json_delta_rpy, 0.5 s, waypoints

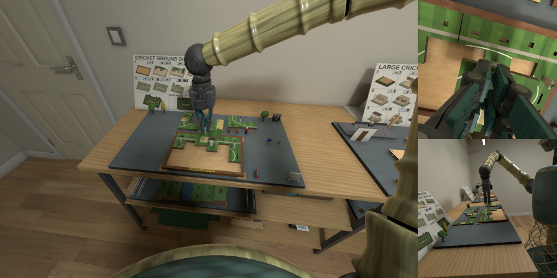R 628 -60 140, -2 -7 -100, -27 -96 7, 6. Base. Head -7 42. Camera 133 -10 510, 74 -9 -67, -12 -99 0

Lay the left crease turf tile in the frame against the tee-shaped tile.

{"arm": {"position": {"x": 13.8, "y": 60.7, "z": -47.4}, "rotation": {"roll": 0.5, "pitch": -0.1, "yaw": 0.1}, "grip": 0.00}, "base": {"forward": -0.1, "left": 0.0, "turn_left": 0.0}, "head": {"pan": 0.1, "tilt": 0.0}}
